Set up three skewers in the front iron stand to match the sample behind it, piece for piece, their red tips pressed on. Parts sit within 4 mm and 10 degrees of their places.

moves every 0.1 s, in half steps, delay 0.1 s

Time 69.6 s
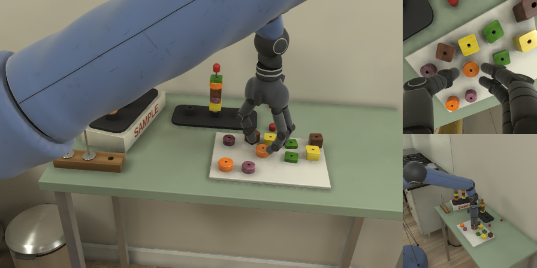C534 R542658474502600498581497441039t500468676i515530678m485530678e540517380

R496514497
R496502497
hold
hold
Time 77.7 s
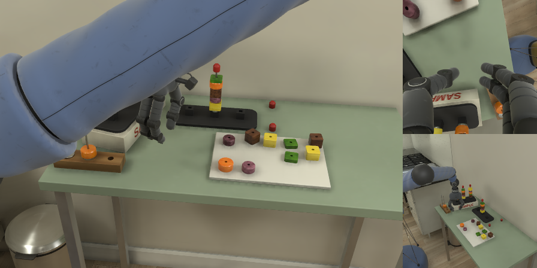C534 R486646472497600498443497418041t500467677i515531678m485531678e543525384

R618496515498540496500e510504469
R618496515500540496500e510508471
R617498513500540496500e501492479
R618496515500540496500e498492487
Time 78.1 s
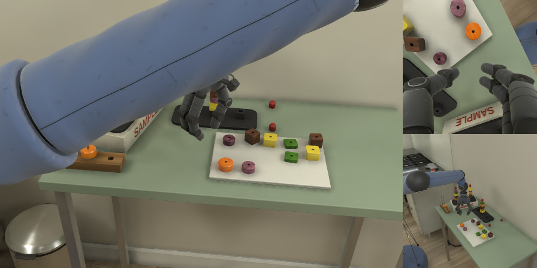C534 R512646476496600498421496439041t500467677i515531678m485531678e544525377

R619496516500540496500e505510493
R620498516501540497500e509520496
R620498514501538497500e508518503
R619496512500536496500e505516511
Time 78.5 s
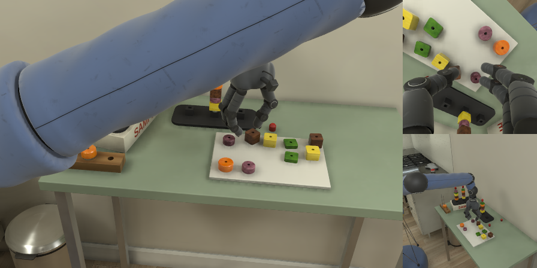C534 R538646479496600499407496465041t500467677i515531678m485531678e546527375

R619496512500534496500
R618496515501532497500
R618498515501530497500
R610502512500526496500
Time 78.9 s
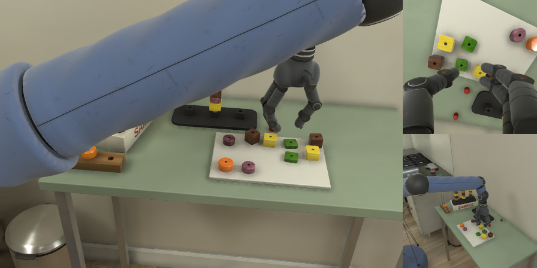C534 R564646483496600500401496489041t500467677i515531678m485531678e546529379

R578516509500518496500
R540526505501512497500
R515518499
hold
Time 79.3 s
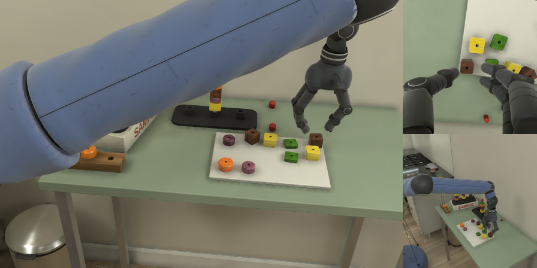C534 R579651485496600500400496502041t500467677i515531678m485531678e546532384

hold
R499496498501500497500
hold
R499500498t500502500i500499500m500499500
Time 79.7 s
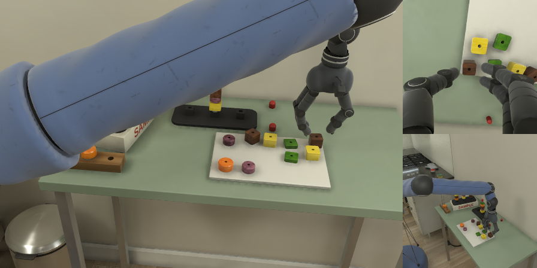C534 R579651485497600500400497502041t500467677i515531678m485531678e546532384

R498516501t500505499i500497499m500497499
R498532501t500501500i500499500m500499500
R499536498t500501500i500499500m500499500
R499528498t500499500
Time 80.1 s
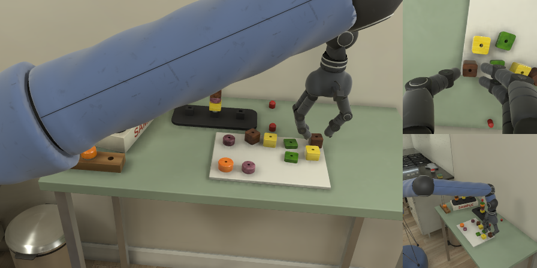C534 R579657485497600500400497502037t500470677i515530678m485529678e547535385

R497512499
R496500497
hold
hold
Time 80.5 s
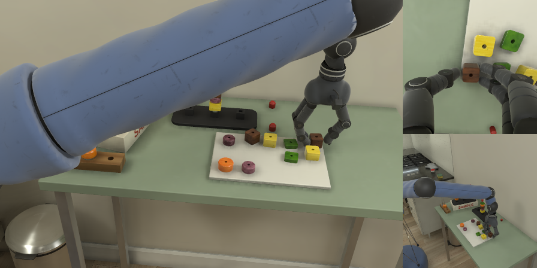C534 R579660485497600500400497502037t500469677i515529678m485529678e547536385

Rt500504500i500496500m500496500
Rt500505500i500495500m500495500
Rt500505500i500495500m500495500
Rt500505500i500495500m500495500
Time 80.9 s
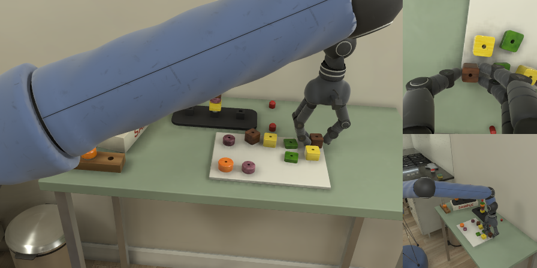C534 R579660485497600500400497502030t500473677i515526678m485526678e547536385

Rt500503499i500498499m500498499
Rt500508497i500495498m500494498
Rt500514495i500491497m500490497
Rt500514495i500489497m500489497
R496492497t500514495i500488497
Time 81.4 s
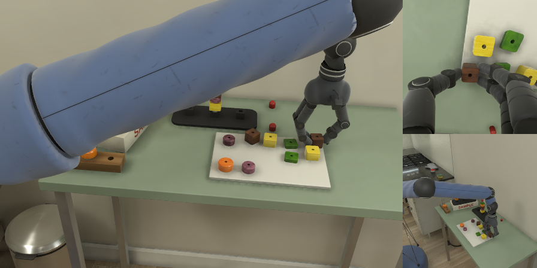C534 R579660485497600500400497502027t500475676i515525678m485524678e547536385

R496466497m500489496
R492436497
R474406497500496500500
R453390494500494500500e476438492
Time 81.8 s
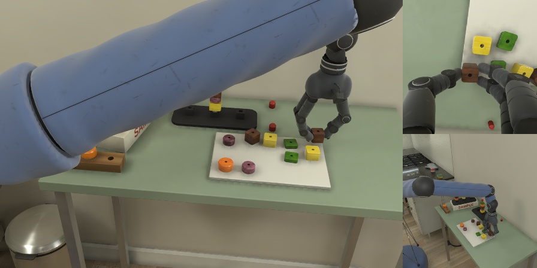C534 R578651485498600500400498501027t500475676i515524678m485524678e546530382

R429394490500486500500e468424489
R408410484498476501500
R392428483498470501500
R384444485498468501500e464434490
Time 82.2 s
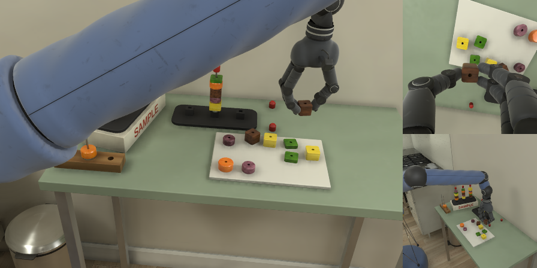C534 R562630483498600501401498488027t500475676i515524678m485524678e540516376

R379458483498464501500e461432497
R372464482498462501500
R372474482499460503500
R373482481499458503500
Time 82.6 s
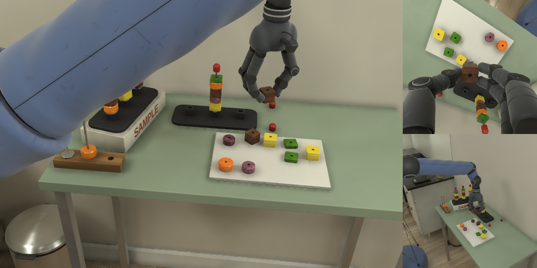C534 R535621479499600500408499461027t500475676i515524678m485524678e533503372

R372486482499458503500
R369488481499458503500
R367492482499456503500e488488517
R367496482497456504500e493496523
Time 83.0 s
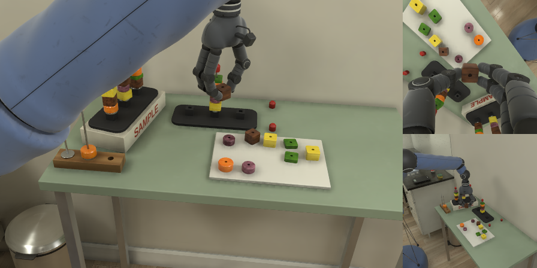C534 R507619475500600499425499434027t500475676i515524678m485524678e529497374

R370498482497456504500e488492530
R369498481499458503500e478482533
R366496480499460503500
R369496481500460504500
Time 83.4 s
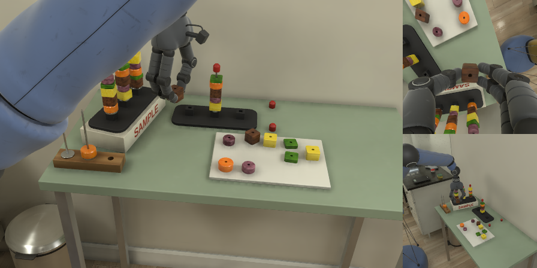C534 R479619472501600498450498414027t500475676i515524678m485524678e522491381

R369498481500462504500
R371500480499464503500e477496553
R369498481499468503500e483508561
R376500482500472504500e473500559
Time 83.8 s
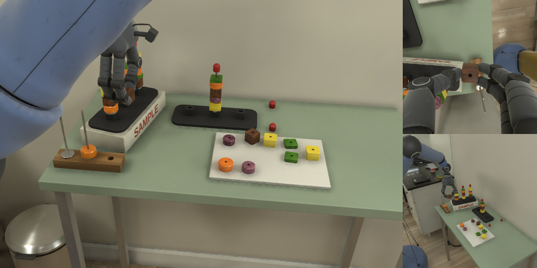C534 R451619468502600498476498403027t500475676i515524678m485524678e513487393

R402506485500480504500e482508555
R432510488500488504500e505530547
R466508494500494504500e515530526
R488502497e513518509
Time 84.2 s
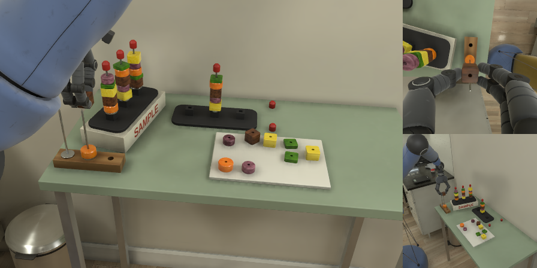C534 R433621465501600498489498401027t500475676i515524678m485524678e510488403

Re510510502
hold
hold
hold
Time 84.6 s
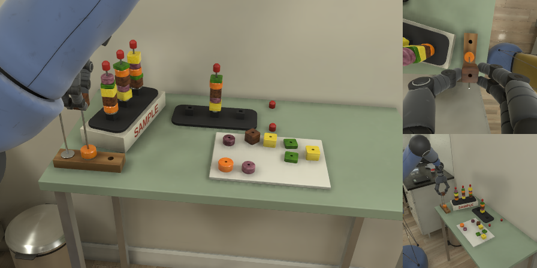C534 R432621465500600498489498401027t500475676i515524678m485524678e510489403

R499504498e513518505
R500510496e519530513
R500518496e521534516
R498526496e518536524
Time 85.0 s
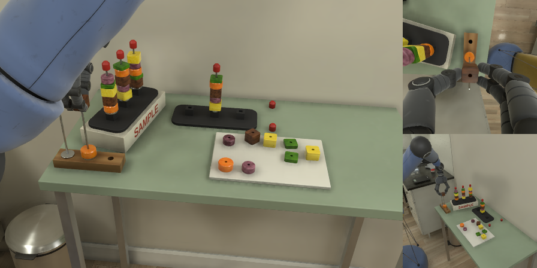C534 R433623465500600498489498401027t500475676i515524678m485524678e513493405

R497550499e513540536
R497574499e506542546
R499590498e504546551
R498590496500500500500e505548553
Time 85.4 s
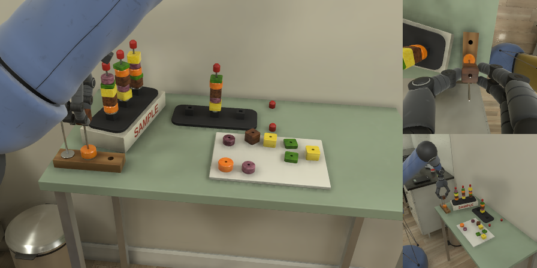C534 R433636465500600497489497401027t500475676i515524678m485524678e514501416

R498568496e506542539
R498542496
R497518495
hold
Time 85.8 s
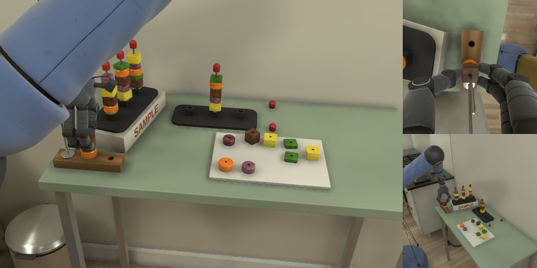C534 R433650465500600497489497401027t500475676i515524678m485524678e514507422

hold
hold
Rt500511497i500491497m500492498
R497498499t500504499i500497499m500497499
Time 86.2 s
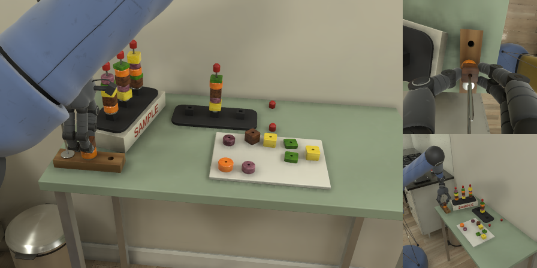C534 R433651465500600497489497401027t500475676i515524678m485524678e514507422

Rt500499500i500501500m500501500
Rt500498500i500502500m500502500
Rt500497500i500503500m500503500
Rt500497500i500504500m500504500
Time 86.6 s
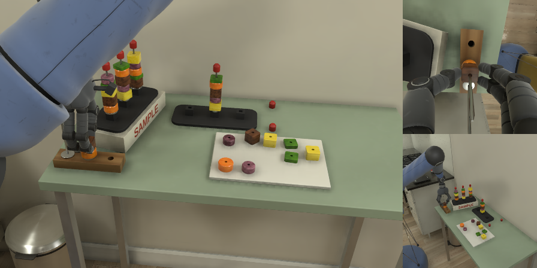C534 R433651465500600497489497401032t500472677i515526678m485526678e514507422

Rm500503500
Rt500498500
R499492498i500501500m500501500
R504470498t500499500
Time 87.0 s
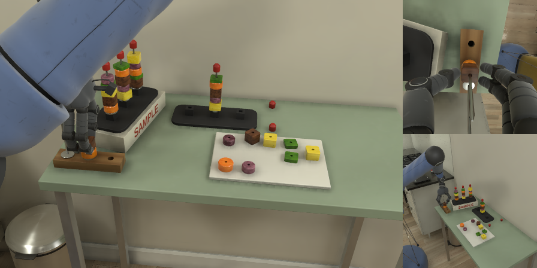C534 R433650465500600497489497401038t500469677i515530678m485529678e514506422

R516450501
R557460508
R602482518500502500500e570534429
R624496523e576548426
